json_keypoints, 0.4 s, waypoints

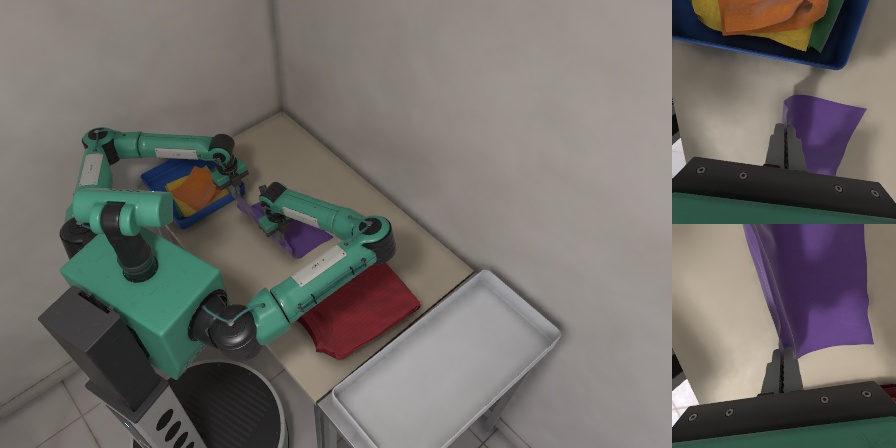R 503 -36 115, 6 6 -100, 95 -31 4, 2. L 563 186 125, 1 -7 -100, 95 -31 4, 2. Base. Camera -304 -755 1543, 52 33 -79, 53 -85 0
{"right": {"points": [496.3, -43.1, 234.1, 492.5, -32.6, 114.1, 513.7, -39.6, 114.9]}, "left": {"points": [561.0, 194.7, 245.1, 573.0, 182.5, 125.8, 552.3, 189.3, 125.0]}, "base": [0.0, 0.0, 0.000]}

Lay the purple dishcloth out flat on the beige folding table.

{"right": {"points": [431.1, -20.7, 180.3, 443.6, -16.2, 60.4, 467.4, -24.1, 65.2]}, "left": {"points": [489.1, 219.0, 184.9, 517.6, 200.6, 69.4, 498.8, 206.8, 65.5]}, "base": [0.0, 0.1, 0.000]}
